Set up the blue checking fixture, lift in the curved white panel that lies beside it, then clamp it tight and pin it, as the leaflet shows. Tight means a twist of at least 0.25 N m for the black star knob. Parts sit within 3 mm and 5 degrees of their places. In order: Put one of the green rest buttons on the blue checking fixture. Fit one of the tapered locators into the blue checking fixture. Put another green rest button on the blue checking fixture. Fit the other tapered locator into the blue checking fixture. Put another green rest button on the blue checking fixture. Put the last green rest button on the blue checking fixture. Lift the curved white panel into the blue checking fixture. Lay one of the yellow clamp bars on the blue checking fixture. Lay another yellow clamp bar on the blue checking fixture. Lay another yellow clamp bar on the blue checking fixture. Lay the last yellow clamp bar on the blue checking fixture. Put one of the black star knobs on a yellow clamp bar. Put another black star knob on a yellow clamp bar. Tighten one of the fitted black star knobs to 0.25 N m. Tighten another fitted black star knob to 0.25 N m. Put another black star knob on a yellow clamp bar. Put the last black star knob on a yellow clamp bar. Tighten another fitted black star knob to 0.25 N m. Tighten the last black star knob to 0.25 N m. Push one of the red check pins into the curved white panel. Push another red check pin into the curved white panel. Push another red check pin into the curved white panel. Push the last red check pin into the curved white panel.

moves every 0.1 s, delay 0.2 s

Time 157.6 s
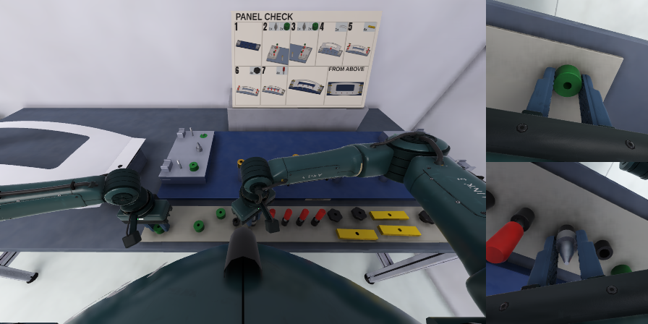C546 R506619303500600500421500439023e581553307 L436624300500600500400500499029e373547267 E500546

R502453501500501500500 L492474530e503489508
R510455504500503500500 L489475544e505487514
R521465507500507500500 L486477553
R536479512499512500500 L485479557
R548488517500516500500 L485479559
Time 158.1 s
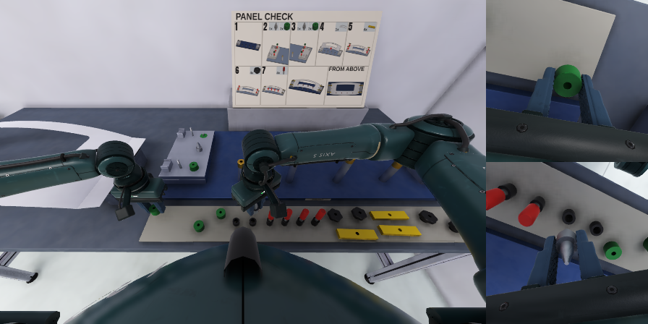C546 R509598304500600501419500442023e586542307 L432610315500600500400500499029e374541271 E500546

R557494519500519500500 L485479559
R560495520500520500500 L485479558
R562495520499520500500 L484479558
R563495521500520500500 L484478558e527491531
R562495521500521499500 L485480556e532491532
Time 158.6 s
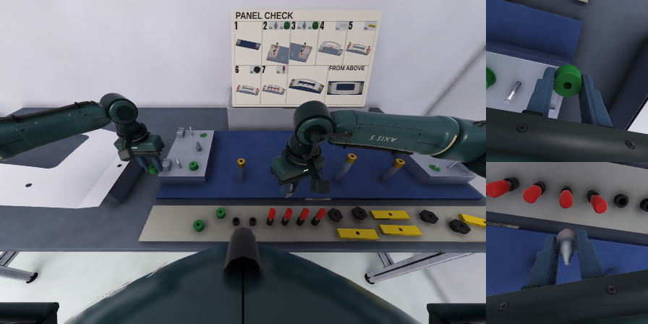C546 R533593313499600500406500466023e606540295 L424600343500600499400500499029e381539282 E500546

R561495520500520499500 L486482553e536492531
R562495521500520500500 L488490546e537497529
R562495521500520500500 L490499536e534501522
R562494520500521499500 L494511522e524504516
R562494520500521499500 L496518511
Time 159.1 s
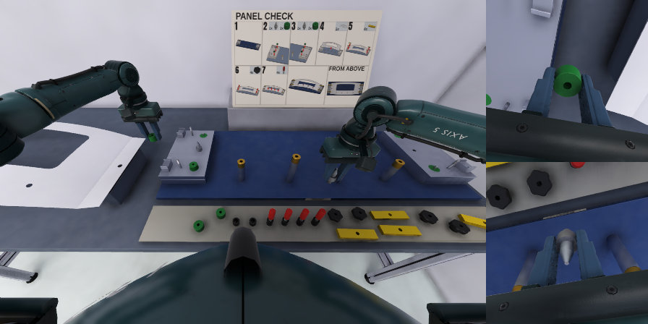C546 R569591325499600500400499507023e625538272 L416591373501600499400501499029e402536301 E500546

R561494520500520500500 L498514504
R562495520500520500500 L499506501500500500500
R561495521500520499500
R561495521500521499500
R561495521500521499500
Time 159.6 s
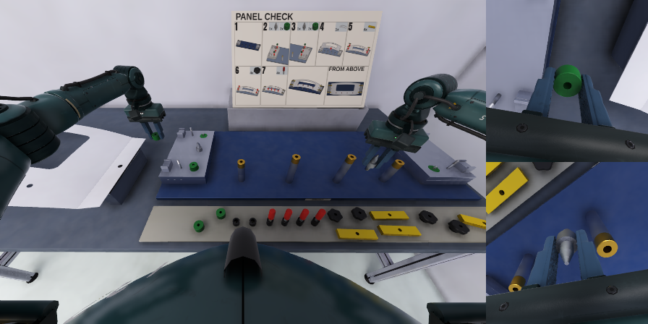C546 R601588337499600499410499543023e628538266 L415596377500600500400500499029e406538303 E500546

R559495520501520499500
R550496518501518499500
R542499515500515499500
R529506511500510499500
R517511507501505499500
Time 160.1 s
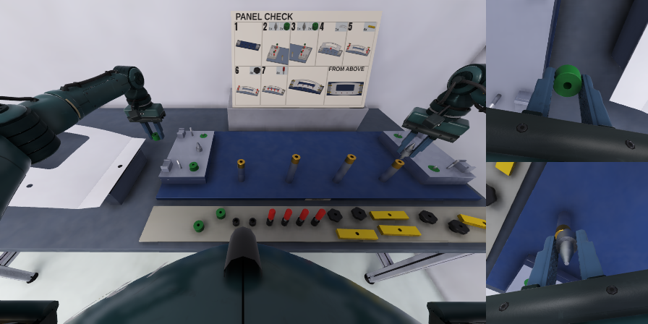C546 R631586347499600500431499572023e624537274 L415596377500600500400500499029e406538303 E500546

R507509504
hold
hold
hold
hold
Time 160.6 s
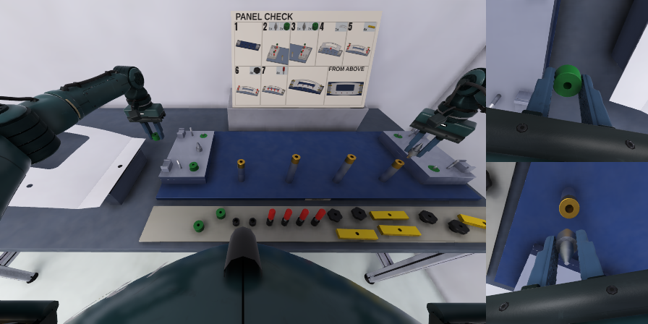C546 R638589350500600500436500577023e623538276 L415596377500600500400500499029e406538303 E500546

hold
B502497500
B506491500
B510483500
L501500501 B514477499
B518472499
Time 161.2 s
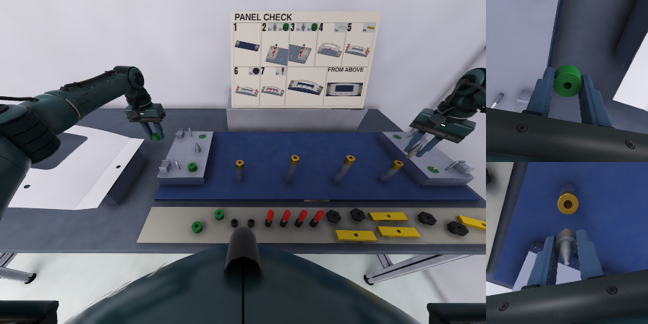C546 R638589350500600501436500577023e623538276 L415596377500600500400500499029e406538303 E500546

B521469499
B522466500
B522465499
B522464499
B522466499
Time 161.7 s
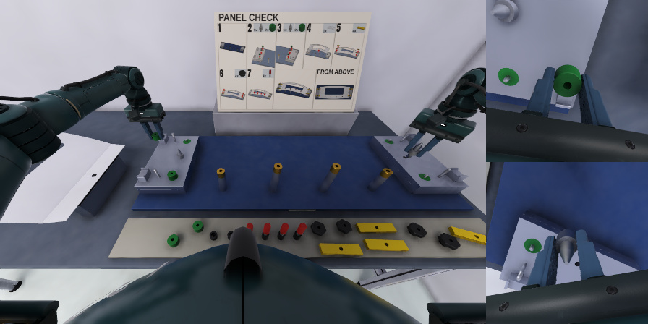C546 R638589350500600500436500577023e623538276 L415596377500600500400500499029e406538303 E500546

B520469500
B517473500
B514479500
B510485499
B506491499
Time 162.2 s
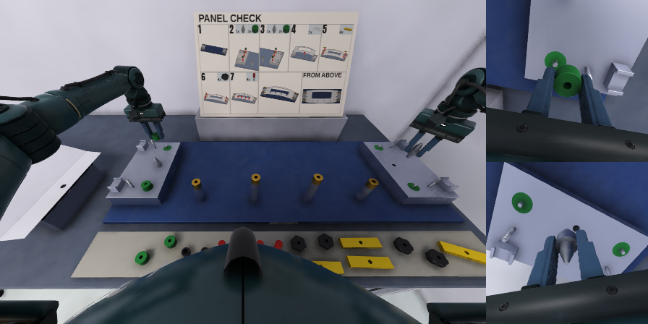C546 R638589350500600500436499577023e623538276 L415596377500600500400500499029e406538303 E500546

hold
hold
hold
hold
hold
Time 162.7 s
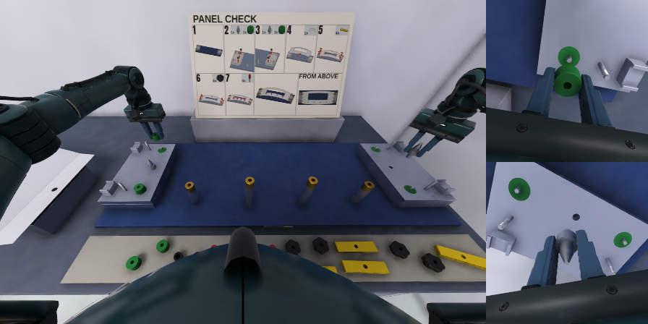C546 R638589350500600500436500577023e623538276 L415596377500600500400500499029e406538303 E500546

hold
hold
R500505500 L500509500
R500512501500501500500 L500518500
R499522502 L499523499
R498528502500502500500 L499520500
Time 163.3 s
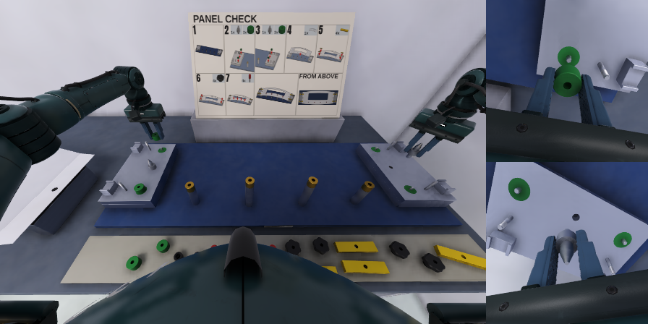C546 R638590350500600501436499577023e623538276 L415597377500600500400500499029e406539303 E500546

R499525501 L500512500
R500517501 L501504500501500500500
R500508501
hold
hold
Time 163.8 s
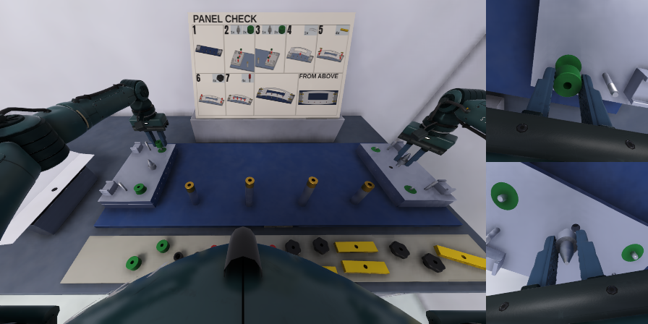C546 R638602350500600500438500578023e622543277 L415605377500600500400500499029e406543303 E500546

hold
L499501500
L499503499
L499505499
L499506499
L500506500
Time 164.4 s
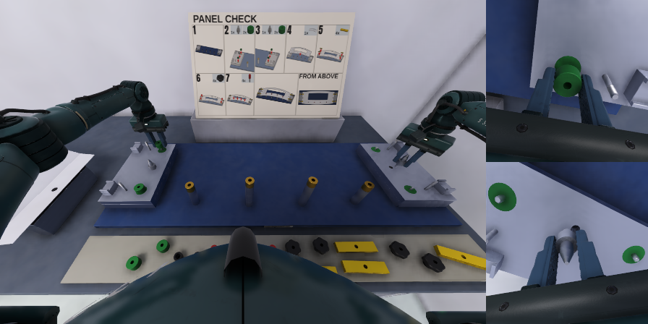C546 R638602351500600500438500578023e622543277 L414606377500600500400500499029e406543303 E500546

L500505500
L500505500
L500506500
L500506500
L500506500
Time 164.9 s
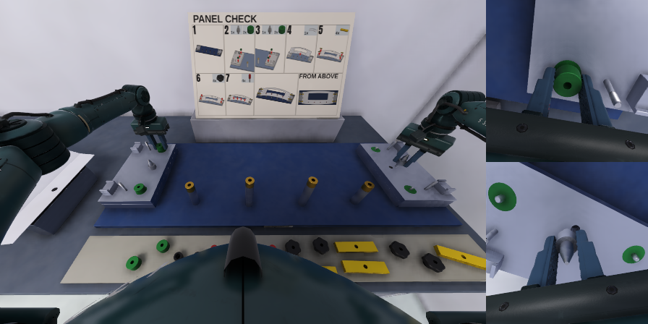C546 R638602351500600500438499578023e622543277 L414609377500600500400500499029e406545303 E500546

L500504500
hold
hold
L500500500
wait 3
L500500500500500500515
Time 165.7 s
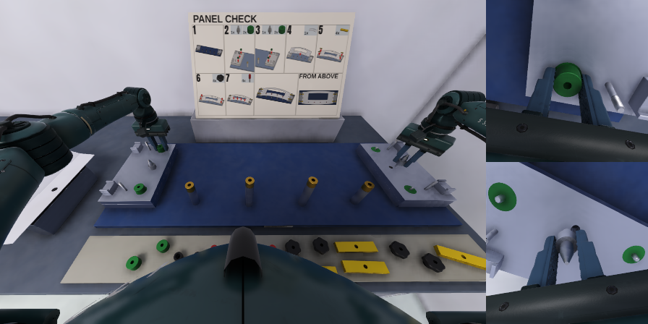C546 R638602351500600500438500578023e622543277 L414611377500600500400500499029e406546303 E500546

L500500500500500500513
hold
hold
L500498500
L500491500
L499483500
